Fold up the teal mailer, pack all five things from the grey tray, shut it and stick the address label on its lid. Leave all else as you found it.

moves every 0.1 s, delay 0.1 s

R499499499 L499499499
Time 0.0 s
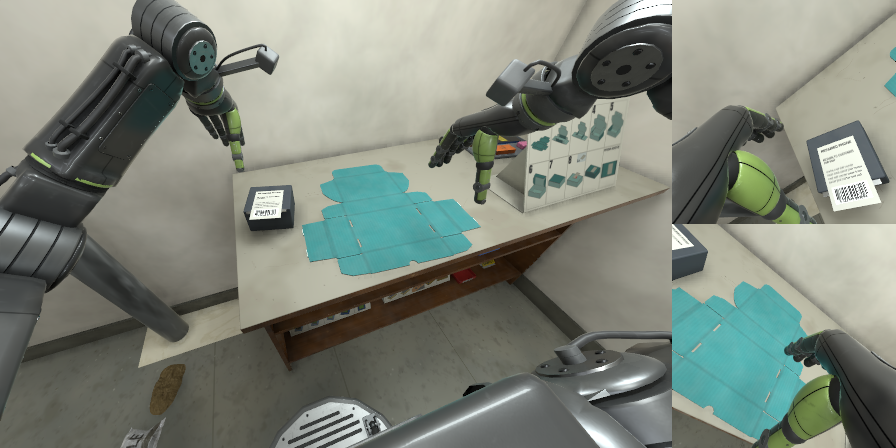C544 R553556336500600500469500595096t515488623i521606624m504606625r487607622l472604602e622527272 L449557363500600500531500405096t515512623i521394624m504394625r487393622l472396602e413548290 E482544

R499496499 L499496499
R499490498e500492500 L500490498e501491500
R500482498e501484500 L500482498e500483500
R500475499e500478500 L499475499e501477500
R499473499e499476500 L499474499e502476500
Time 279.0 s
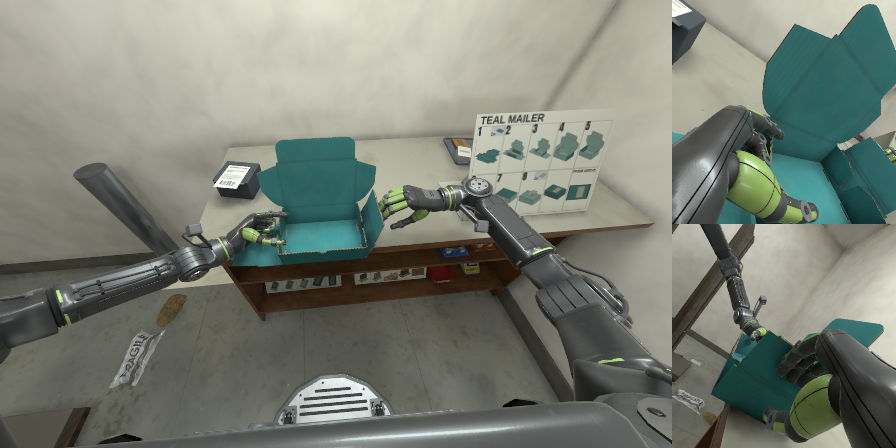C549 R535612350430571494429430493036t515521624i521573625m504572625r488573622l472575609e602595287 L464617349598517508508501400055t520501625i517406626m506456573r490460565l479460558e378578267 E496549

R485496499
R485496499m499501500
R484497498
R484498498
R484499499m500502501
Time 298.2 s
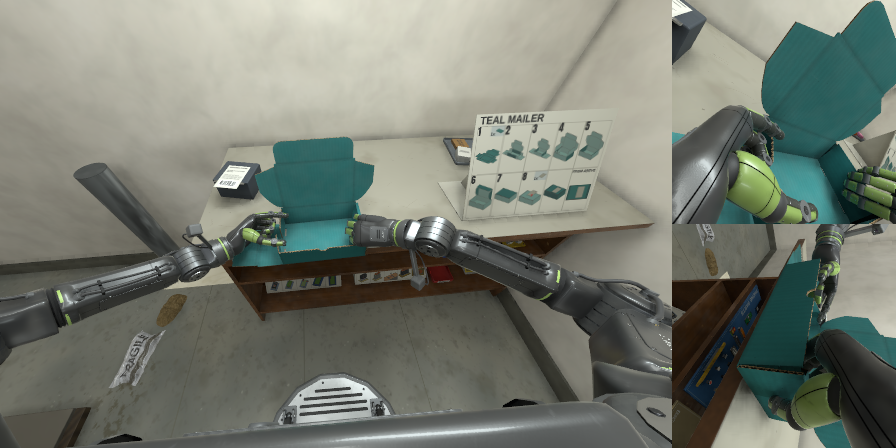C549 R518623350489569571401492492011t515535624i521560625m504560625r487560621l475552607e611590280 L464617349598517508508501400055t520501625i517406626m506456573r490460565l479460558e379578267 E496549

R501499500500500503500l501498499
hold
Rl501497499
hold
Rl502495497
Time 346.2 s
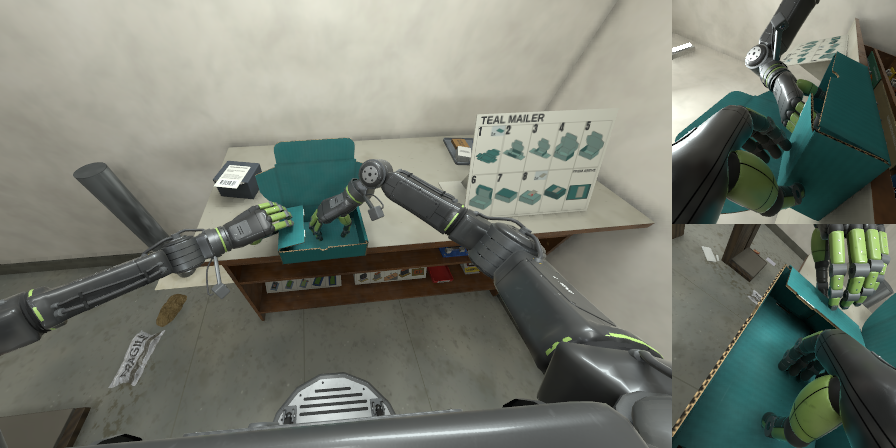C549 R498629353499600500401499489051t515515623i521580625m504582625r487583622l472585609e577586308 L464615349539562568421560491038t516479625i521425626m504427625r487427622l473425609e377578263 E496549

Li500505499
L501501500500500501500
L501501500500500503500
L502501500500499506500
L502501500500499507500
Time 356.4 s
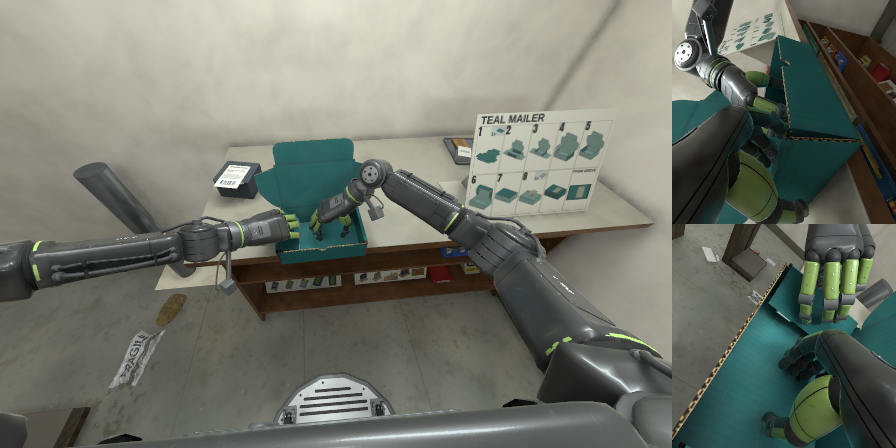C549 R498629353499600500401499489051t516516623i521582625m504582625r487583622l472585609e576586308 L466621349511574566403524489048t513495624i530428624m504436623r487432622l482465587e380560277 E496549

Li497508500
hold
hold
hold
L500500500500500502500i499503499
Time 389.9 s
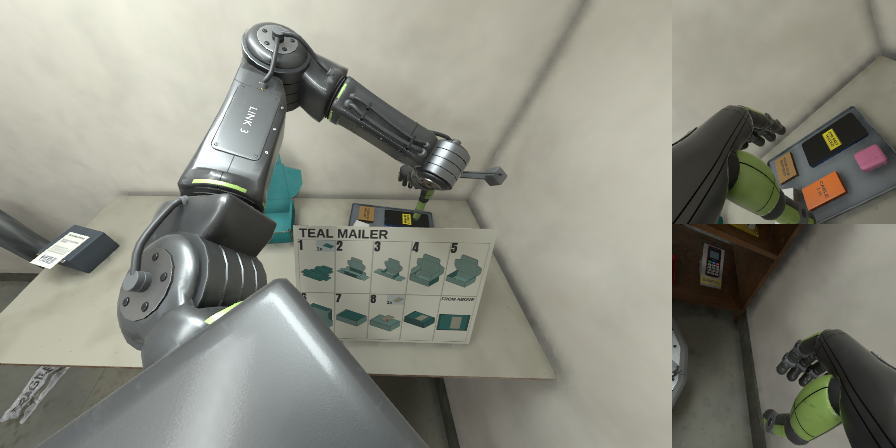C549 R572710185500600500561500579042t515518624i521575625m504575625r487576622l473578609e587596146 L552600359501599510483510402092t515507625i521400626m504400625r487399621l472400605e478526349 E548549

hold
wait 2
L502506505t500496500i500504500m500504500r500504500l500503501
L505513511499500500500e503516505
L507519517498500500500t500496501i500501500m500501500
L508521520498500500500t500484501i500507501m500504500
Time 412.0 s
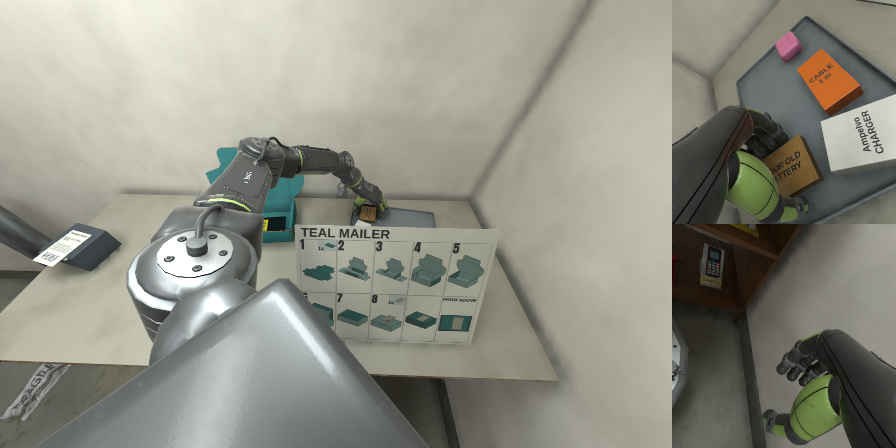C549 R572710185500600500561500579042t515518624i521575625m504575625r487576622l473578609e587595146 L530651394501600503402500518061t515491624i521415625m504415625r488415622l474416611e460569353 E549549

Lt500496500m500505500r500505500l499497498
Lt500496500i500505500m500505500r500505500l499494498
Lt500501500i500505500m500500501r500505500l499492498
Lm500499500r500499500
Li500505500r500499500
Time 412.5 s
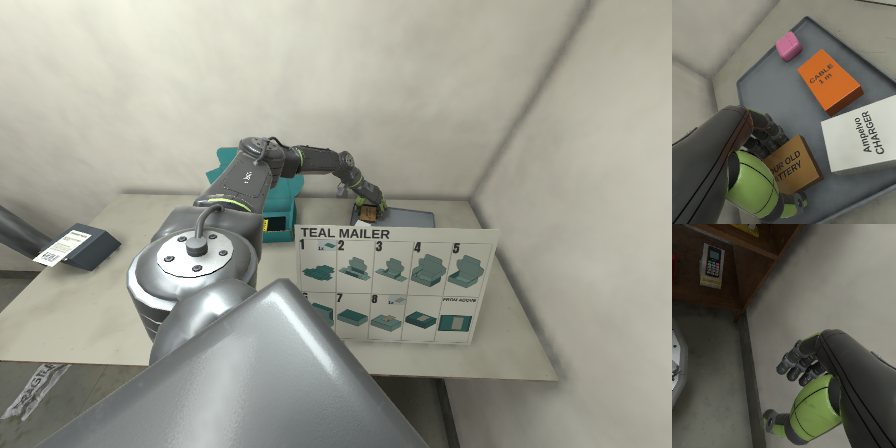C549 R572710185500600500561500579042t515518624i521575625m504575625r487576622l473578609e587595146 L530651394501600503402500518053t515488624i521419625m504420625r487421622l473415610e460569353 E549549

Lt500497500i500501500m500501500r500501500
Lt500489500i500504500m500504500r500501500
L499500500t501483498i500507499m500505499r500502500
L500499500t501482498i500509499m500505499r500503500
L500498500i500511499m500506499
Lt500483498
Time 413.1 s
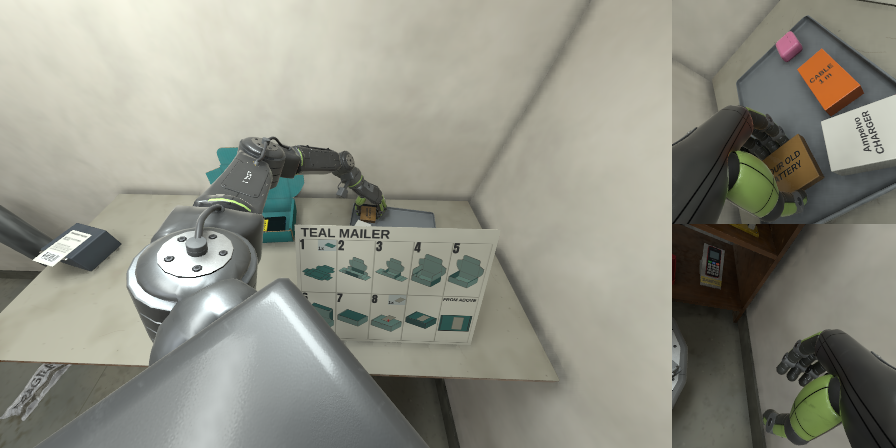C549 R572710185500600500561500579042t515518624i521575625m504575625r487576622l473578609e587595146 L530651395500600503402500518050t516486624i521421625m504421625r487421622l472410609e461569353 E549549

Lt500483497m500506499r500503499
hold
hold
L500488500
L500477500
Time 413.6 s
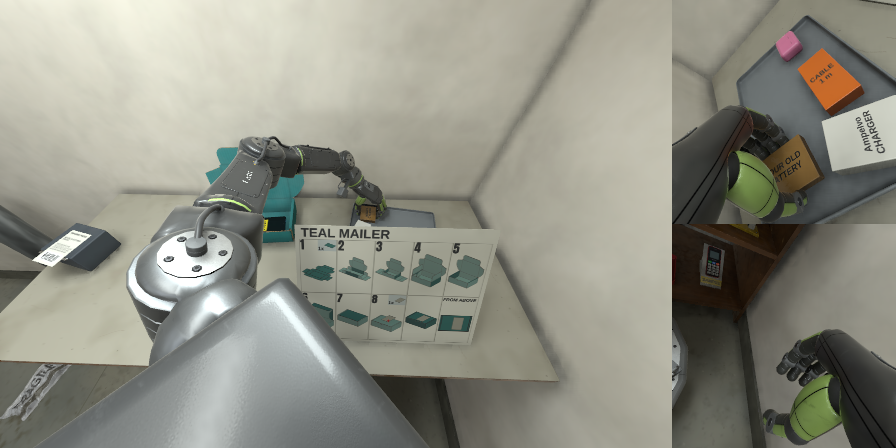C549 R572710185500600500561500579042t515518624i521575625m504575625r487576622l473578609e587595145 L530650395500600503402499518050t516486624i521421625m504421625r487422621l472410609e460569353 E549549

L494470498
L486469495500499500500
L476472491500497500500
L468478488501496500500
L463481488501496500500
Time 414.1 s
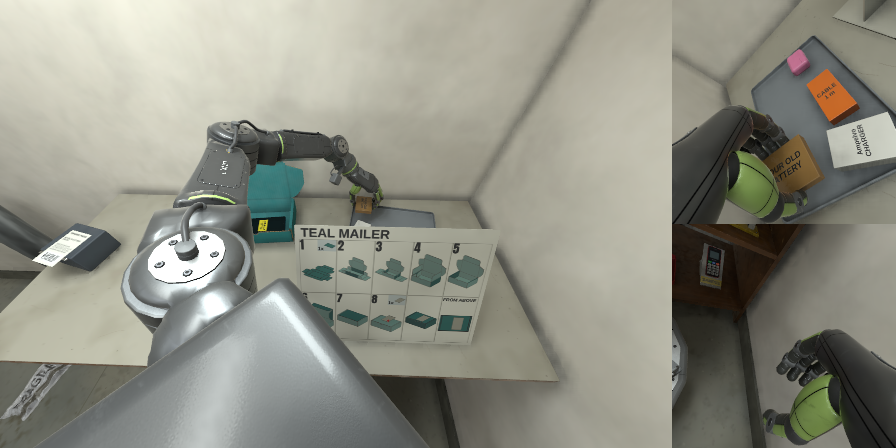C549 R572710185500600500561500579042t515518624i521575625m504575625r487576622l473578609e587595145 L523636392500600504401499516050t516486624i521421625m504421625r487422621l472410609e449561352 E549549

L462482487500496500500
L461485486500496500500
L460488485500496500500
L459490485501496500500
L457492485501496500500
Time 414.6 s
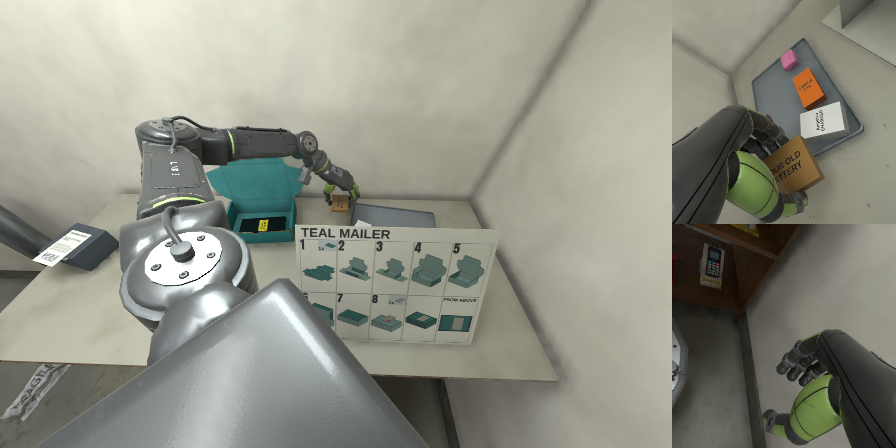C549 R572710185500600500561500579042t515518624i521575625m504575625r487576622l473578609e587595146 L502628385500600506400499508050t516486624i521421625m504421625r487422621l472410609e427555343 E549549

L458493486500496500500e466499472
L460492487500496500500
Re500500499 L460492487500496501500t499482498e471501470
L459494489500496501500
L460500493500496500500
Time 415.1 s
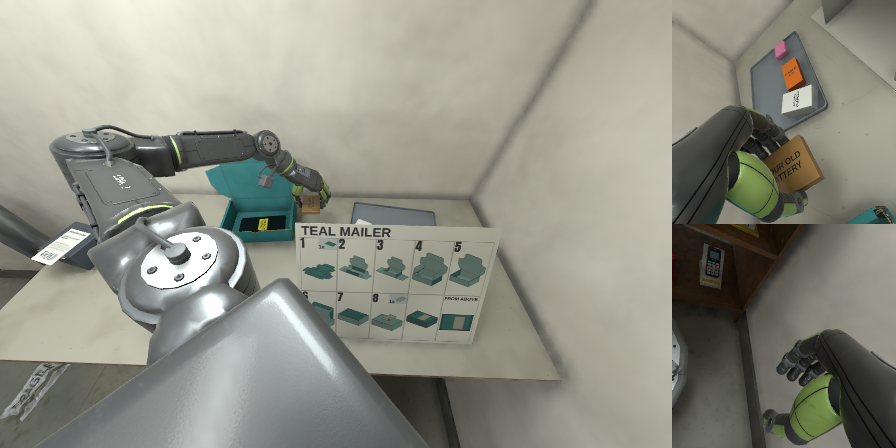C549 R572709185500600500561500579042t515518624i521575625m504575625r487576622l473578609e588594145 L479623378499600507400499500050t515486624i521421625m504421625r487422621l472410609e408553328 E549549

L459504497500497500500
L458503499501497500500
L459503501501497500500
L461508503500497501500e492506484
L466515505
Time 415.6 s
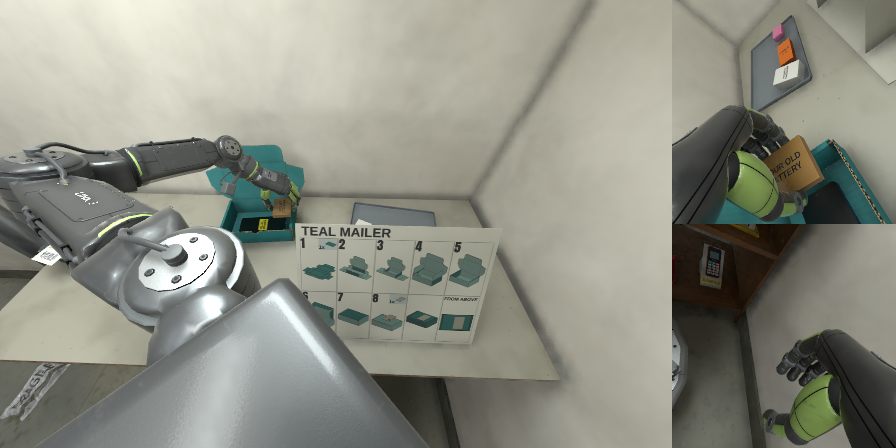C549 R572709185500600500561500579042t515518624i521575625m504575625r487576622l473578609e588595145 L457625378499600508400500494050t515486625i521421625m504421625r487422621l472410609e399553315 E549549

L476517506500499500500
L486515505
L494508503
hold
hold
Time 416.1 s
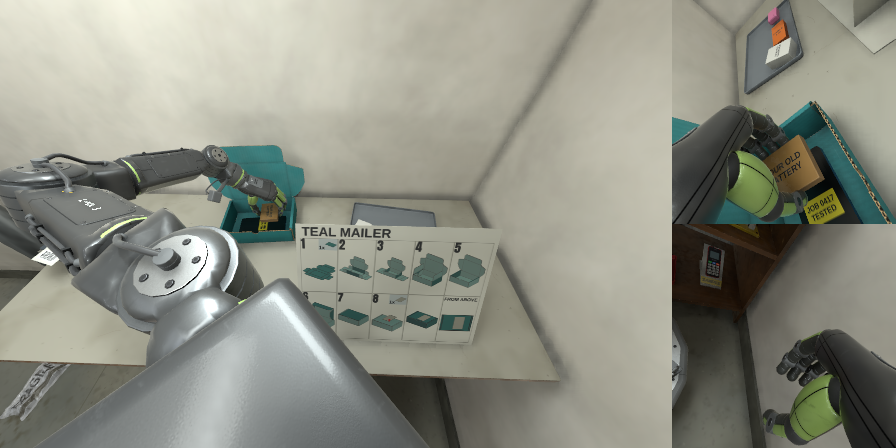C549 R572709185500600500561500579042t515518624i521575625m504575625r487576622l473578609e588595145 L447633380499600508400500492050t515486625i521421625m504421625r487422621l472410609e398556313 E549549

hold
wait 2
L503499500
hold
L502499500
hold
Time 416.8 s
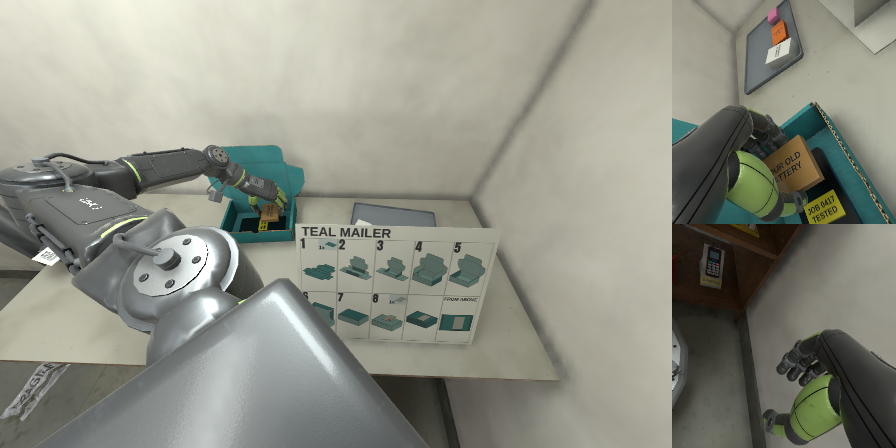C549 R572709185500600500561500579042t515518624i521575625m504575625r487576622l473578609e588595145 L447633380499600508400499492050t515486625i521421625m504421625r487422621l472410609e398556313 E549549

hold
L501504501
L500510502
L500515503499500500500
L500518503
L500519503499500500500
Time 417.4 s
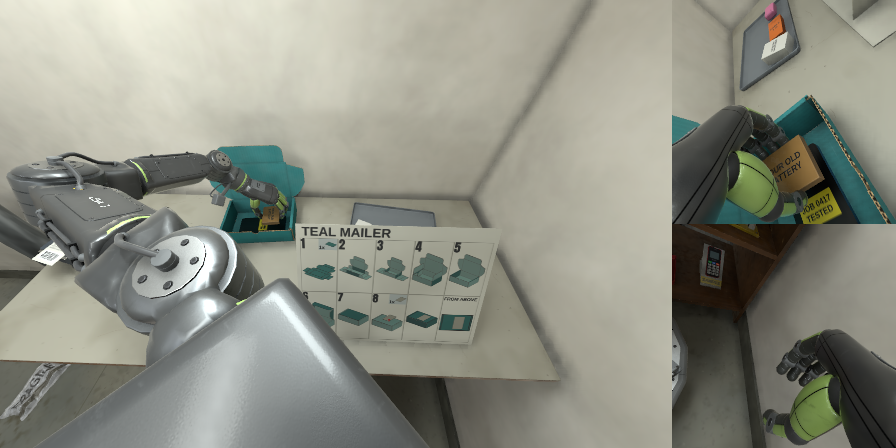C549 R572709185500600500561500579042t515518624i521575625m504575625r487576622l473578609e588595145 L447638381499600507400500492050t515486625i521421625m504421625r487422621l472410609e400557316 E549549

L499518502
L500513502
L500509501
L500504500
hold
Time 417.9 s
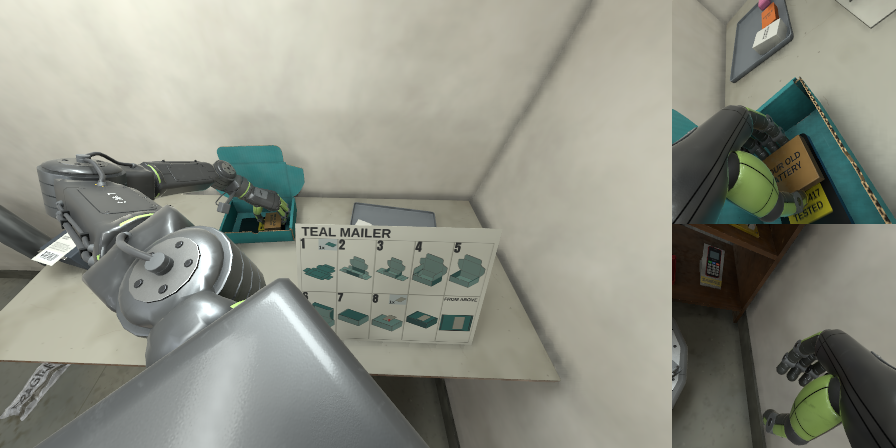C549 R572709185500600500561500579042t515518624i521575625m504575625r487576622l473578609e588595145 L446646382499600506400500492050t515486625i521421625m504421625r487422621l472410609e403559320 E549549

hold
L501499500
L501501500499500500500
L501503501
L500504501
L500504501
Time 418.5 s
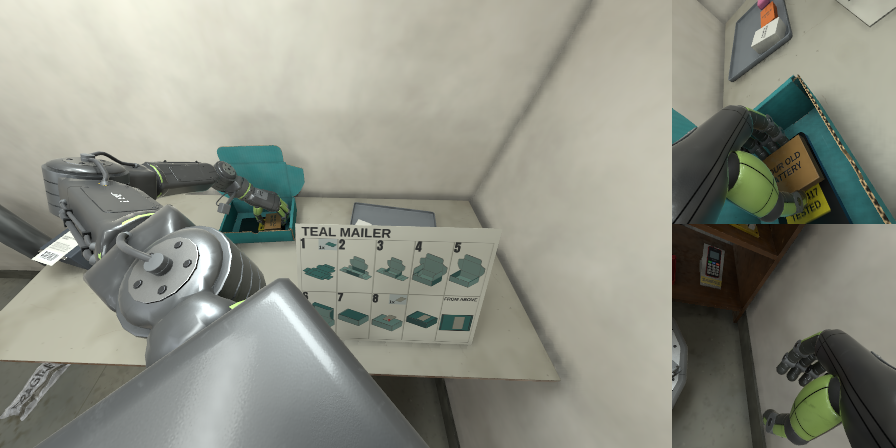C549 R572709185500600500561500579042t515518624i521575625m504575625r487576622l473578609e588595145 L446647382499600506400500492050t515486625i521421625m504421625r487422621l472410609e403559321 E549549

L500504500
L500499499
hold
hold
L501499500
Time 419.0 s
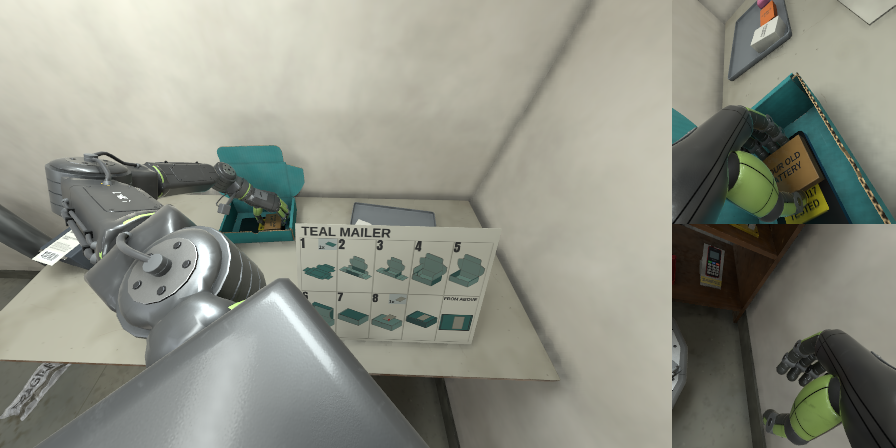C549 R572709185500600500561500579042t515518624i521575625m504575625r487576622l473578609e588595145 L446648382499600506400500492050t515487625i521422625m504421625r487422621l472410609e404559321 E549549

hold
hold
Lt500490499i500505500m500503500r500501500
Lt500499500i500501500m500501500r500501500
Lt500502500i500498500m500498500r500498500l500498499
Lt500504500i500496500m500496500r500496500l500496499
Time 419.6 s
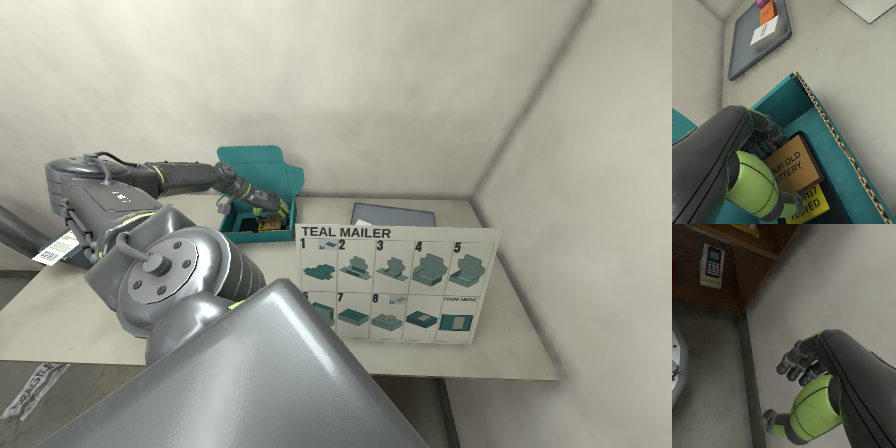C549 R572709185500600500561500579042t515518624i521575625m504575625r487576622l473578609e588595145 L446648382499600506400500492052t515488625i521421626m504421626r487421621l472410609e404559321 E549549

Lt500503500i500496500m500496500r500495500l500498499
Ll500501500
Li500498500m500498500r500498500l500505501
Ll500505501
Lt500499500
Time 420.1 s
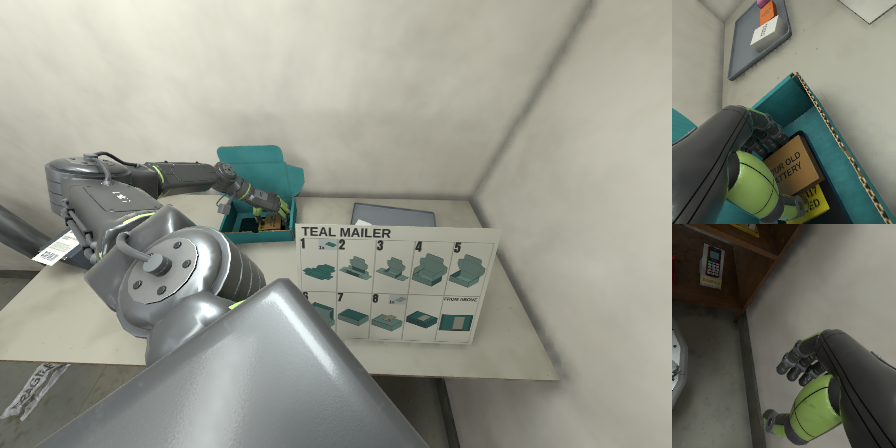C549 R572709185500600500561500579042t515518624i521575625m504575625r487576622l473578609e588595145 L446648382499600506400500492060t515491625i521416626m504416626r487416621l472412609e404559321 E549549

hold
hold
L501481499
L502463498
L507457496500502501500
L516461494500504501500
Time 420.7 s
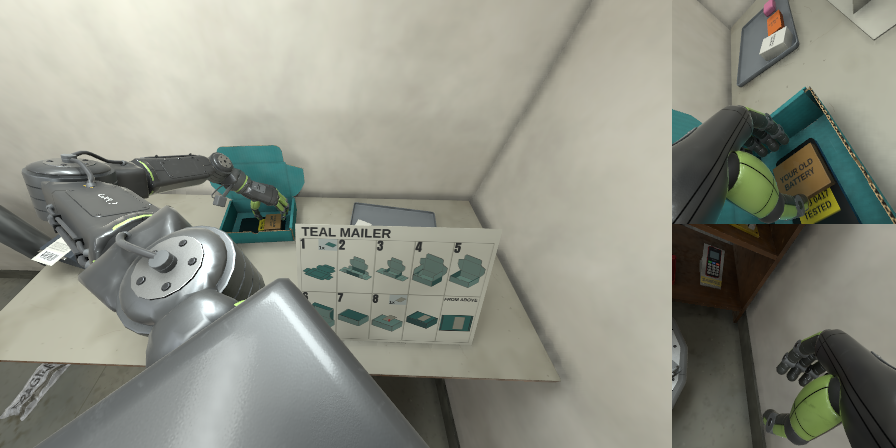C549 R572709185500600500561500579042t515518624i521575625m504575625r487576622l473578609e588595145 L446638382499600506400500493060t515491625i521416626m504416626r487416621l472414609e401558318 E549549

L529473494499507500500
L538486495498509500500
L544494497498511500500
L545497498499511500500
L545498497499510500500
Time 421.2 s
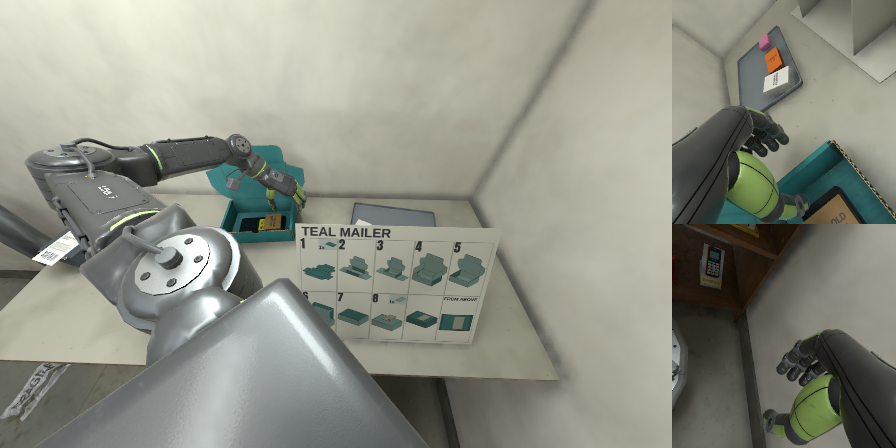C549 R572709185500600500561500579042t515518624i521575625m504575625r487576622l473578609e588595145 L464628379499600504400499509060t515491625i521416626m504416626r487416621l472414609e403555321 E549549

L544499496499510500500
L544501496499510500500
L544502495499509500500
L544503495500508500500
L545504494500508500500
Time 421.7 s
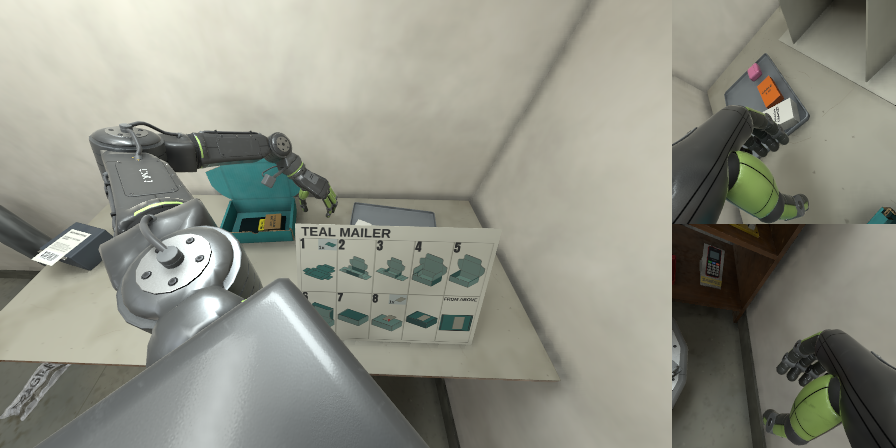C549 R572709185500600500561500579042t515518624i521575625m504575625r487576622l473578609e588595145 L488629377499600502404499526060t515491625i521416626m504416626r487416621l472414609e415554335 E549549

L545504494499508500500
L544504495499508500500
L542506495500508500500
L539510494500507500500e535500518
L536518495500506500500
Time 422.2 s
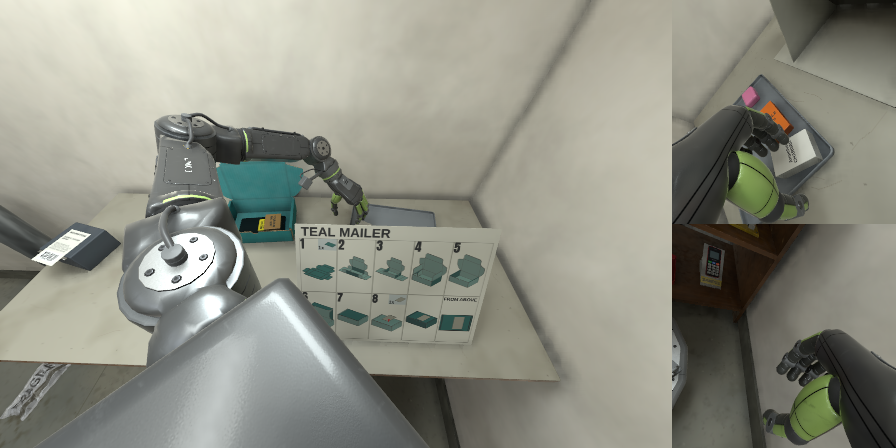C549 R572709185500600500561500579042t515518624i521575625m504575625r487576622l473578609e587595145 L511632374499600501409499541060t515491625i521416626m504416626r487416621l472414609e432555346 E549549

L531525497500505499500
L518525498
L504519499
L498513499500500500500
L498510499
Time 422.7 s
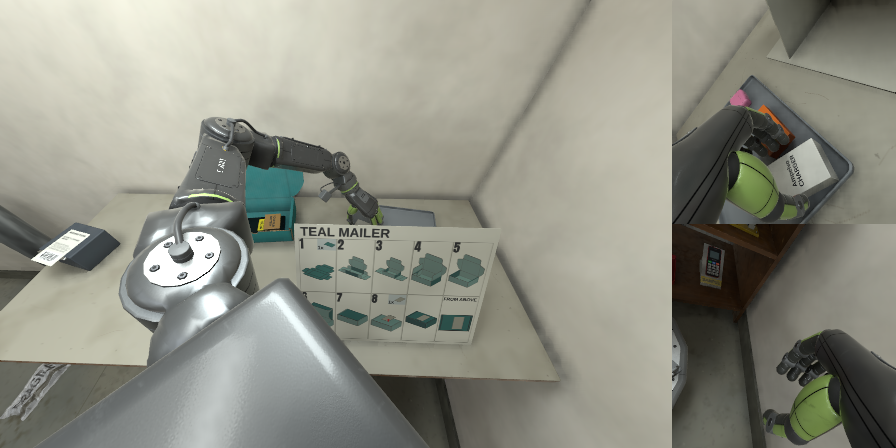C549 R572709185500600500561500579042t515518624i521575625m504575625r487576622l473578609e587595145 L521644373499600501411499546060t515491625i521416626m504416626r487416621l472414609e447559351 E549549

L499507499
L499505499
hold
hold
Lr500499500
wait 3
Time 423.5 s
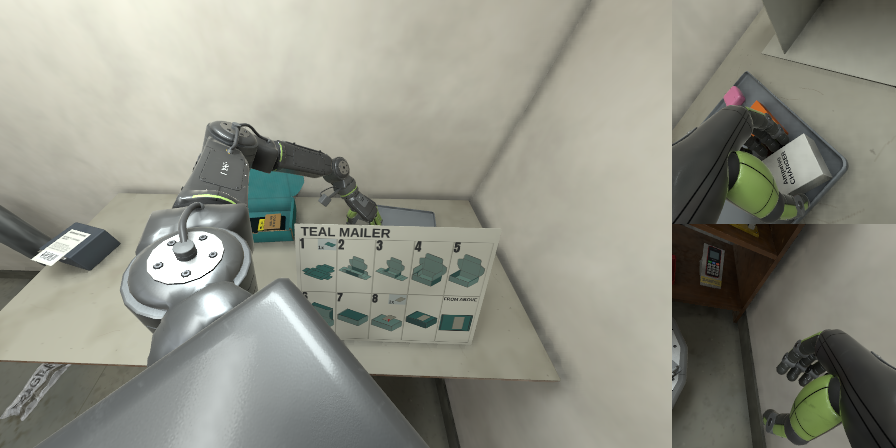C549 R572709185500600500561500579042t515518624i521575625m504575625r487576622l473578609e587595145 L521647373499600501411499546059t515490625i521416626m504416626r487416621l472414609e448560352 E549549

L499499500
L498499499
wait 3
Lt500496500i500504500m500505500r500505500l500505500
L500500500
Lt500496500i500505500m500505500r500505500l500505500
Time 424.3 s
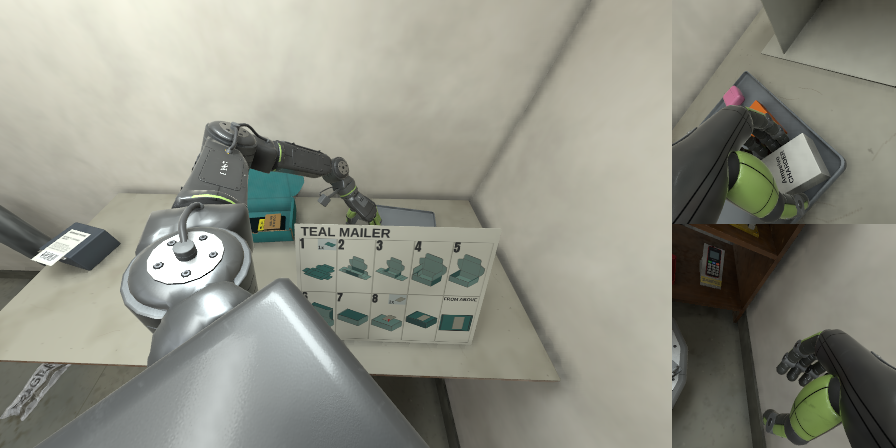C549 R572709185500600500561500579042t515518624i521575625m504575625r487576622l473578609e587595145 L521647373499600501411499546055t515489625i521418626m504418626r487418621l472417609e448560352 E549549

L500500499t500496500i500505500m500506500r500505500l500505500
Lt500496500i500505500m500506500r500505500l500505500
Lt500496500i500505500m500503500r500505500l500505500
Lt500501500i500502500m500500499r500505500l500505500
Lt500492499i500503499m500503499r500501500
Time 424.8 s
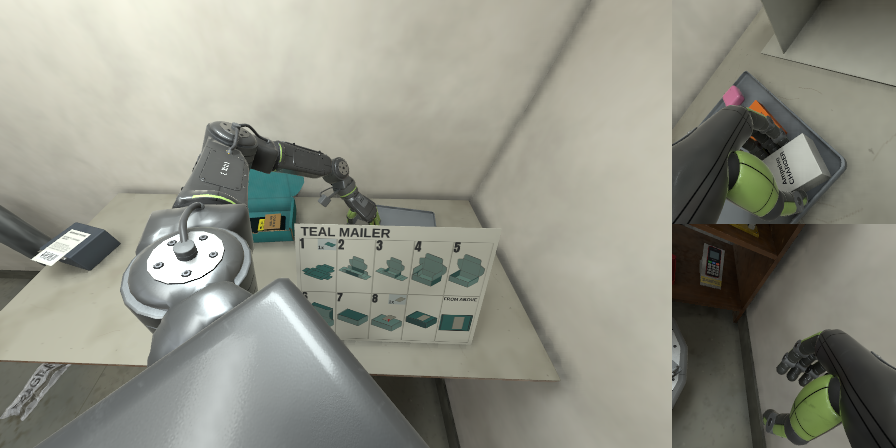C549 R572709185500600500561500579042t515518624i521575625m504575625r487576622l473578609e587595145 L521647373499600501411499546047t515486625i521424626m504424626r487425622l472425609e448561352 E549549

Lt501483498i500507499m500505499r500501500
Lt501477496i500510499m501506499r501502500
L499497500i500510498
L500488500t501478496i500512498m500508498l500502500
L500478499t500479496r500504499
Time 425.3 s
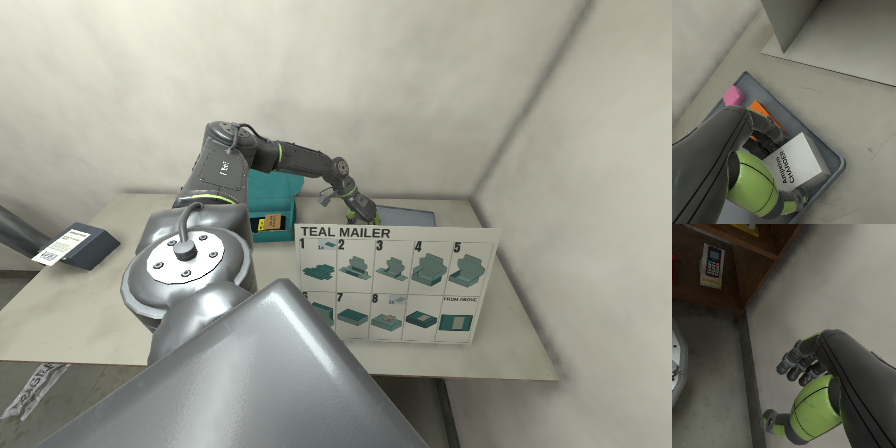C549 R572709185500600500561500579042t515518624i521575625m504575625r487576622l473578609e587595145 L521647373499600500411499546045t516484625i521424626m504424626r488424622l472427609e448561352 E549549

L495469499501498500500
L487465499501496500500e477484494
L475470501500493499500
L465478503500490499500
L460483504501489500500
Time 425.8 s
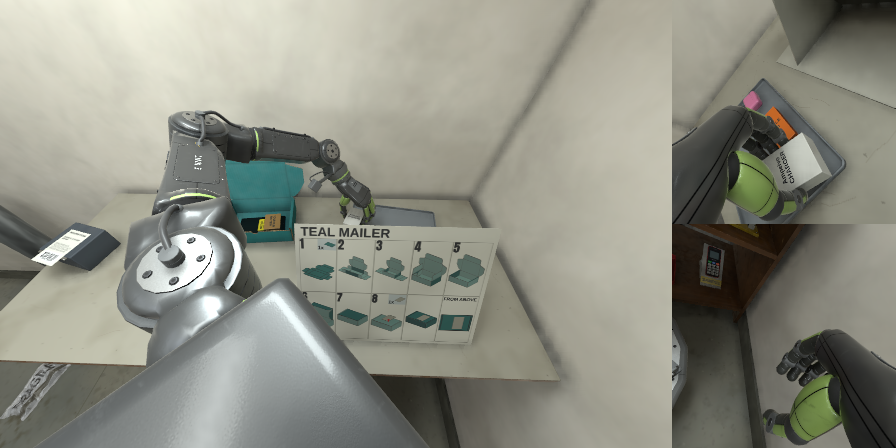C549 R572709185500600500561500579042t515518624i521575625m504575625r487576622l473578609e587595145 L513632373500600501408499539045t516485625i521425625m504425625r487425622l472429609e437554349 E549549

L460485503501489500500
L460489503501489500500
L460493502501489500500
L460494503501490500500
L459493504500489500500
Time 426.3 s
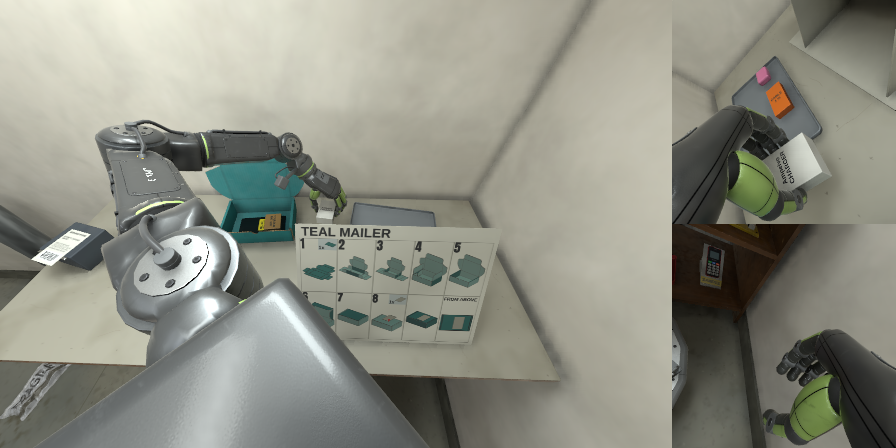C549 R572709185500600500561500579042t515518624i521575625m504575625r487576622l473578609e588595145 L491626375500600504402499518045t516485625i521425625m503425625r487425622l472429609e417554336 E549549

L458492504500490500500
L457493503501491500500e476505471
L458496502501493501500
L459500501500494501500
L459502500500495500500
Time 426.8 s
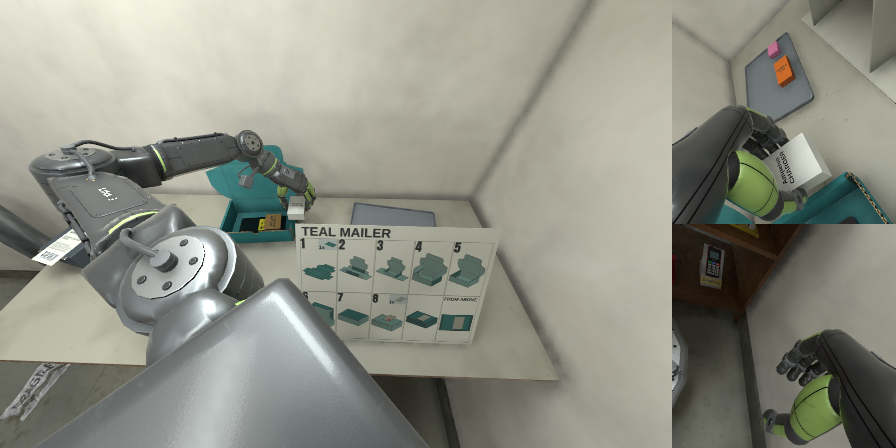C549 R572709185500600500561500579042t515518624i521575625m504575625r487576622l473578609e588595145 L469623377499600505400499502045t516485625i521425625m503425625r487425622l472429609e404556322 E549549

L460503499500496500500
L460503499501496500500
L460503499501496501500
L459504499500495501500
L460505500500496500500e494507486
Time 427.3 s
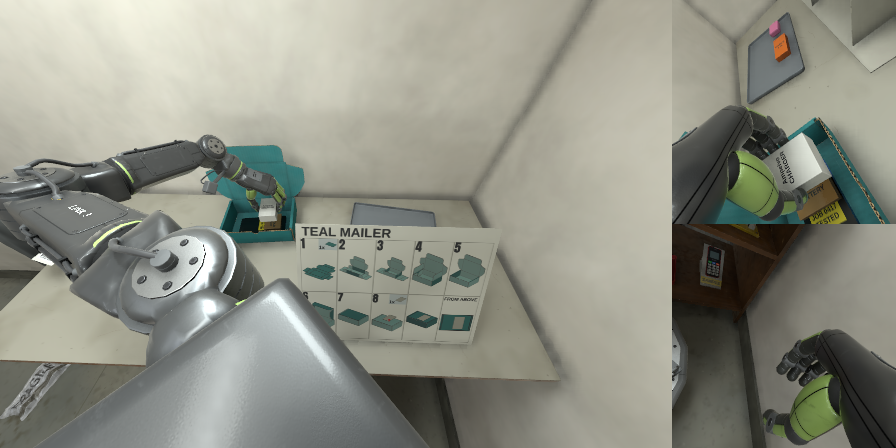C549 R572709185500600500561500579042t515518624i521575625m504575625r487576622l473578609e588595145 L446626377499600506400500494045t516485625i521425625m503425625r487425622l472429609e397557310 E549549

L463513503500498500500t499478496m501508498
L469521505
L479528507
L489531507
L496527505
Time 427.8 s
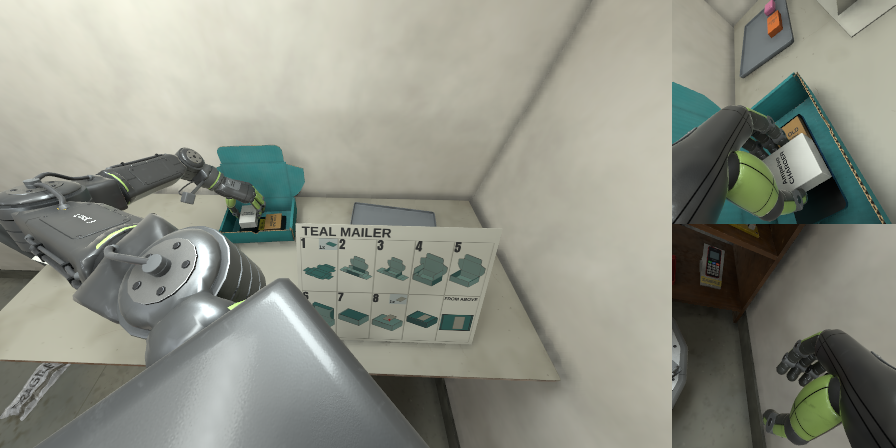C549 R572709185500600500561500579042t515518624i521575625m504575625r487576622l473578609e588595145 L429636379499600505400500491045t515485625i521425625m504425625r487425622l472429609e397561309 E549549

L499519502
L500509501
L501502500
hold
hold
hold
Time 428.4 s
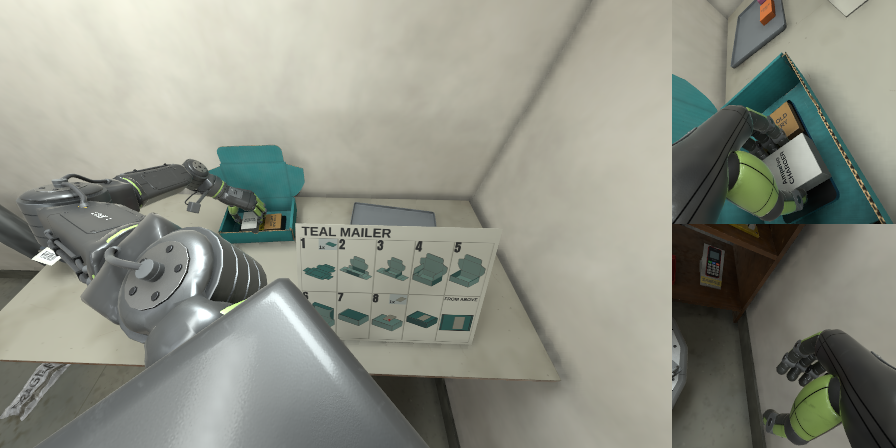C549 R572709185500600500561500579042t515518624i521575625m504575625r487576622l473578609e588595145 L428644380499600505400500491045t515485625i521425625m504425625r487425622l472429609e399564312 E549549

hold
L503498500
hold
hold
L501499500
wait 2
L502500500
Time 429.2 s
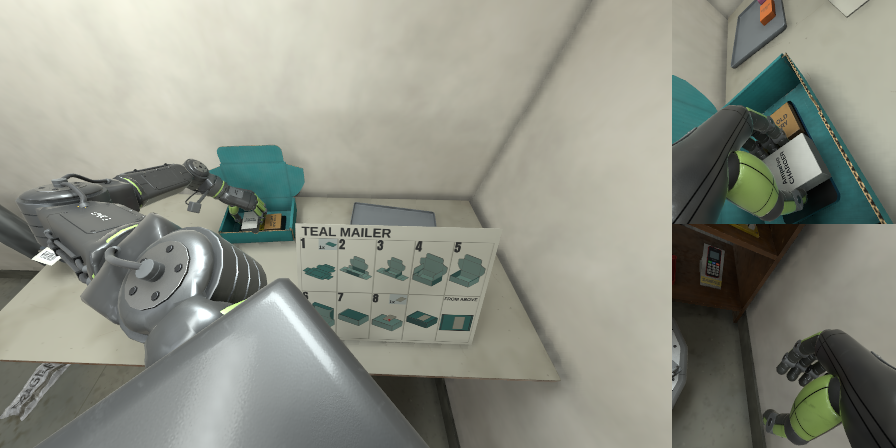C549 R572709185500600500561500579042t515518624i521575625m504575625r487576622l473578609e588595145 L429644380499600505400499491045t515485625i521425625m504425625r487425622l472429609e399564312 E549549

L502502501499500500500
L501503501
L501503501499500500500
L501503500499500500500
L500504499499500500500
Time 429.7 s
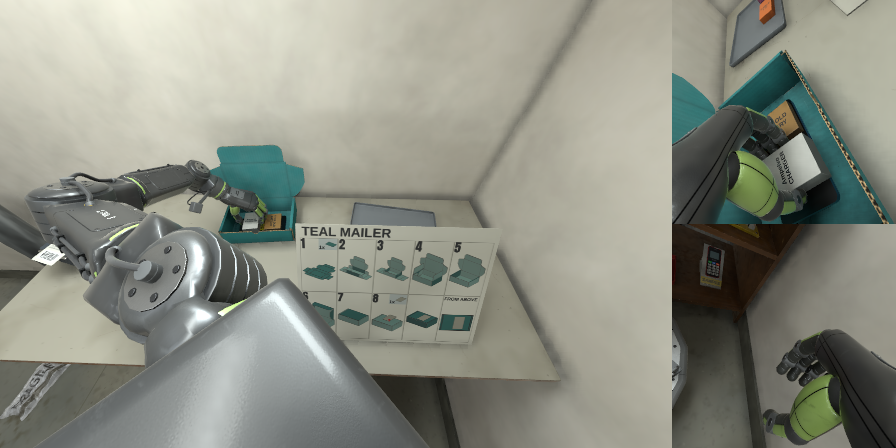C549 R572709185500600500561500579042t515518624i521575625m504575625r487576622l473578609e588595145 L429645381499600504400500491045t515485625i521425625m504425625r487425622l472429609e400565314 E549549

L501499500500500500500
L501498500
hold
hold
hold
